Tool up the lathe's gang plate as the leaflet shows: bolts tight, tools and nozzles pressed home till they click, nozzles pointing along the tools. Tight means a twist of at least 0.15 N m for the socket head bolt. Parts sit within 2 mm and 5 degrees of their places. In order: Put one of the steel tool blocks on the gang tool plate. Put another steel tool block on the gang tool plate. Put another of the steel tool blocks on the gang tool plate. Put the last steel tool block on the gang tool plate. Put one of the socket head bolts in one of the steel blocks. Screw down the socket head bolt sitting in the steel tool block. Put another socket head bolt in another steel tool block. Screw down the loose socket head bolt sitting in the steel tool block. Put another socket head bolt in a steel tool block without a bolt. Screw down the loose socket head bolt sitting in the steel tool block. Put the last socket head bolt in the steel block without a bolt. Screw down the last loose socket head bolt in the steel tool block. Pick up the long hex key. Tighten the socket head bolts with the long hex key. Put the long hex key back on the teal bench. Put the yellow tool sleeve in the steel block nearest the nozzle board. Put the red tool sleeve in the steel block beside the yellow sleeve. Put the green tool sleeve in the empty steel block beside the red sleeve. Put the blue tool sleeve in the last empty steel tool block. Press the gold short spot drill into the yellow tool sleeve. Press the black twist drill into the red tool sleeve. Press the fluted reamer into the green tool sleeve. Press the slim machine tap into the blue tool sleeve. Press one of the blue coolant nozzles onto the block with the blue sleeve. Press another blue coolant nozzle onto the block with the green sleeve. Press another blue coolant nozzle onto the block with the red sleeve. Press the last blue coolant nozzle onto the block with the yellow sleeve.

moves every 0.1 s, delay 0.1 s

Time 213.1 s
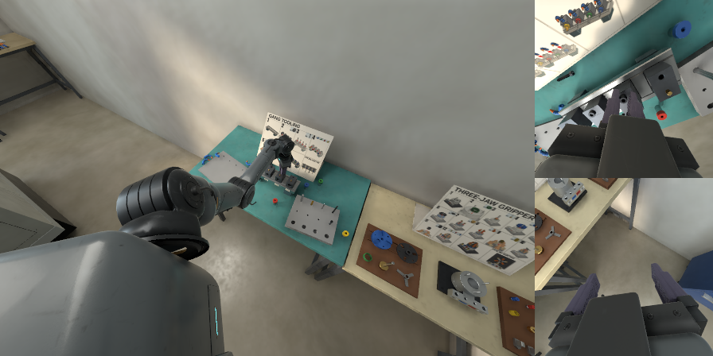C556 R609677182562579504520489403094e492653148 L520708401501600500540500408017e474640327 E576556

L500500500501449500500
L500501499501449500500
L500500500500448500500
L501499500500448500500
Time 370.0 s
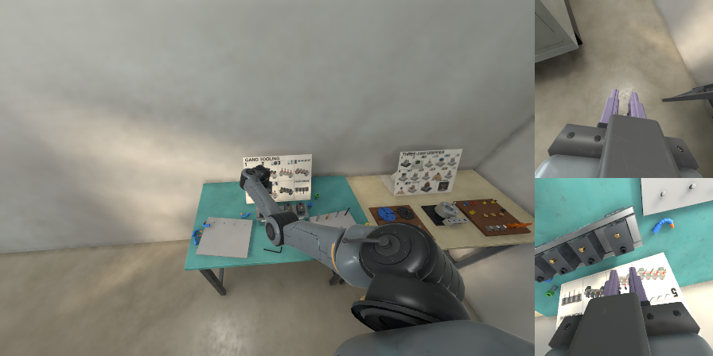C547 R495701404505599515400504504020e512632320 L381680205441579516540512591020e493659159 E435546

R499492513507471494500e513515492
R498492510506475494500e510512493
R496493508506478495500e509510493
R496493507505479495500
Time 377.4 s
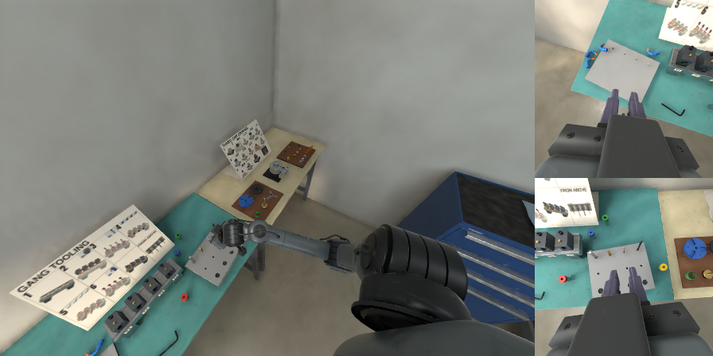C547 R450681341451579538548488587020e561653305 L383681209441579517542512590020e494660158 E435546

B498494462
B499496476
B500499490
hold
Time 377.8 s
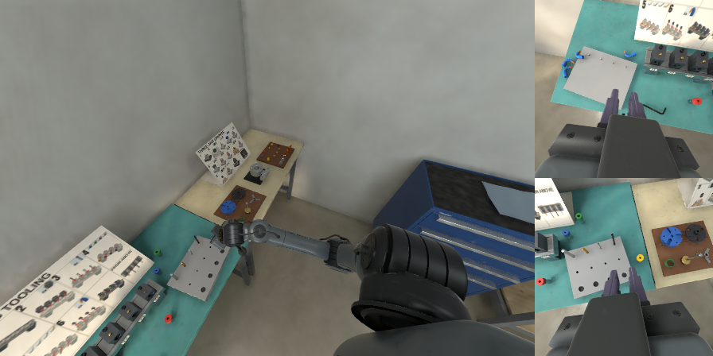C546 R450682334450579536546488588020e565654302 L387682201441579515539512591020e499660155 E435546

hold
hold
hold
E505501
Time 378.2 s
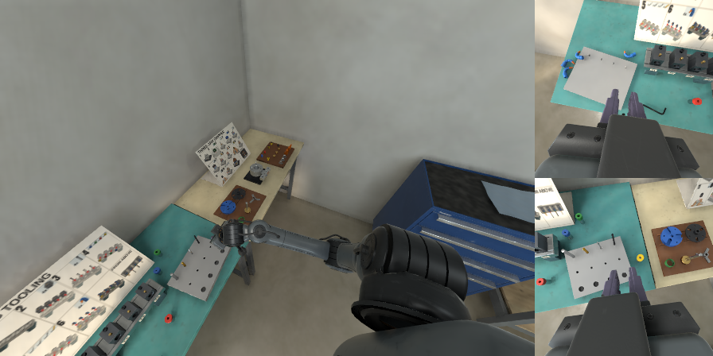C546 R449682334450579536545488588020e565654303 L387682200441579515539512591020e499660155 E435546

E523504
E551509
E583514
E612519
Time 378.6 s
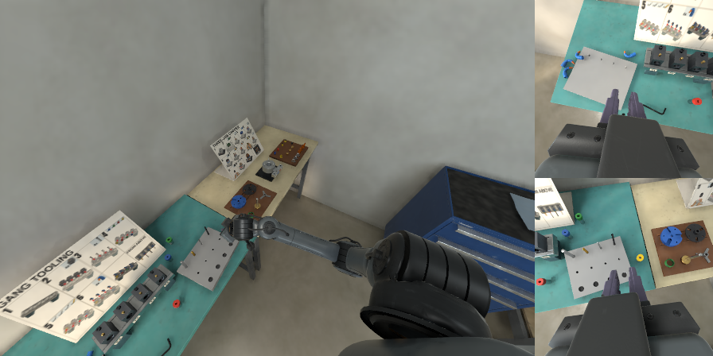C547 R459679340454579541554488584020e571651298 L384679213442579521547512587020e491658158 E443548

E634522
E648524
E653525
E648525
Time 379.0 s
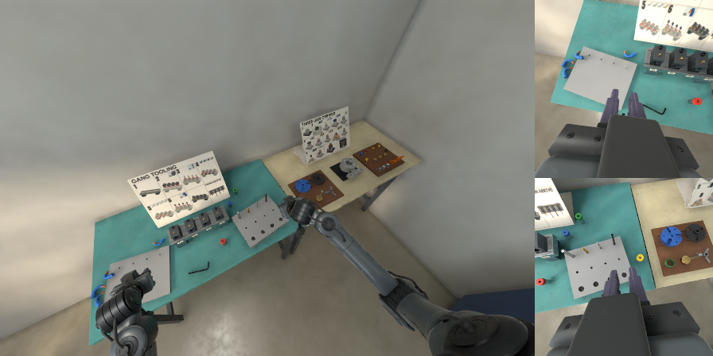C552 R520678350481579558588488545020e596649258 L391678278461579547585512552020e456656176 E476553

E633522
E609518
E578513
E544507
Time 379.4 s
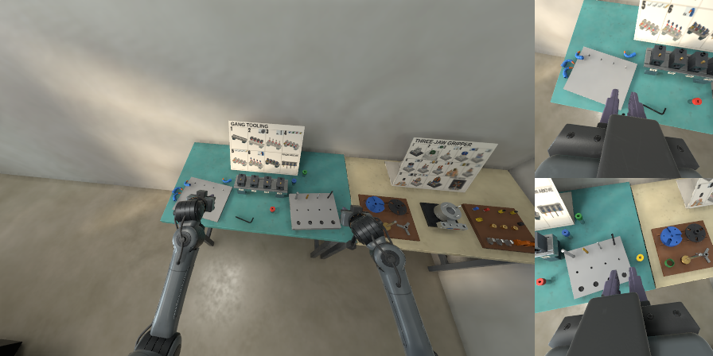C558 R582676318518579559598488485020e589647199 L435675334495579561599512493020e428654213 E509559

hold
hold
hold
hold
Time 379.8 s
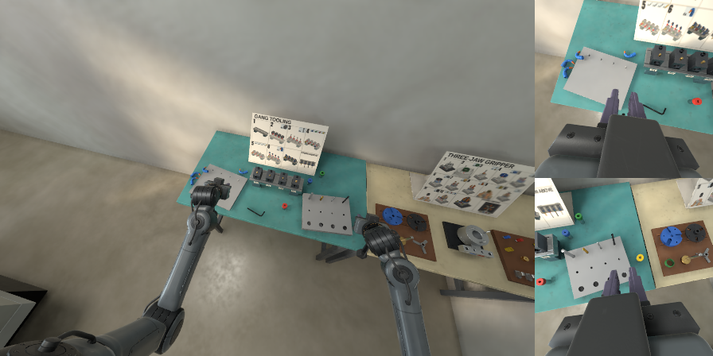C559 R593676306527579555595488471020e583648187 L450676343505579561597512478020e426654225 E515560

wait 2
L503507499497507505507
L507515498495515510500
L510520498493520513500
L511523497492523514500
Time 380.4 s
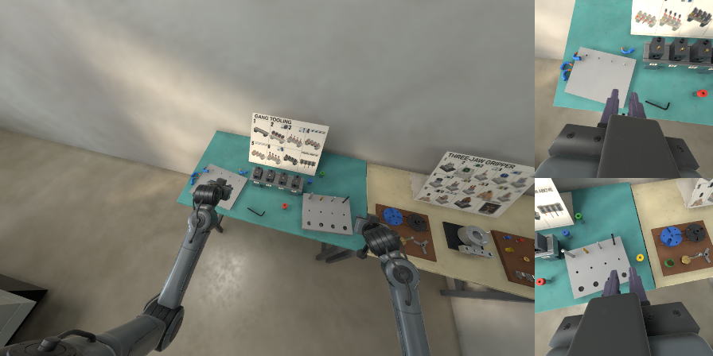C559 R593676305527579555595488471020e583648187 L452679343505582558593518467020e425654227 E515560

L511523497491525514500
L512524496491526514500
L512524496491526513500
L511523497492525512500
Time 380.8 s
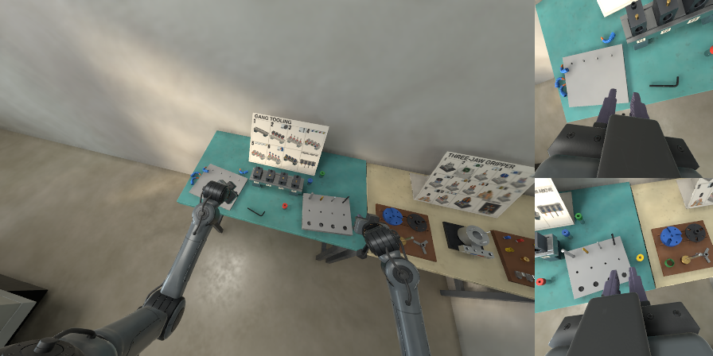C559 R593676305527579555595488471020e583648187 L457690342505590544568529433027e425653232 E515560

L509518497493521509500
L507515497494518507500
L508516498494519506500
L509518497493521507500
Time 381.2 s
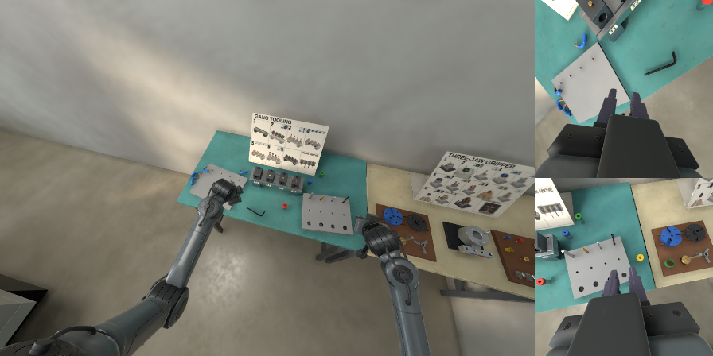C559 R593676305527579555595488471020e583647187 L461698340504595532537529411027e427652238 E515560

L510520497492524507500
L511523497491527507500
L512523496490528506500
L511523496490529505500
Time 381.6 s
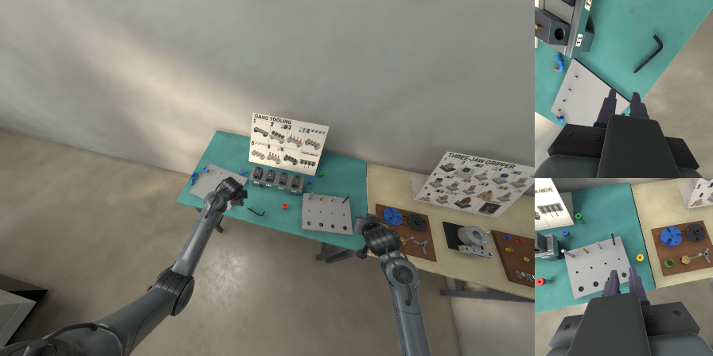C559 R593676305527579555595488471020e583647187 L466708339503598519499519402027e431650246 E515560

L511523497491529504500
L510522497491527504500
L507519498494518502500
L504516499497509501500
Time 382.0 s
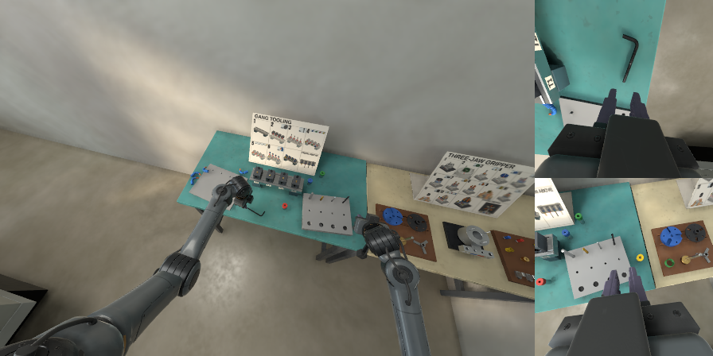C559 R593676305527579555595488471020e583647187 L471718337501600503456503410027e435646257 E515560

L501511498
L500505500499501500500
L500502500
hold
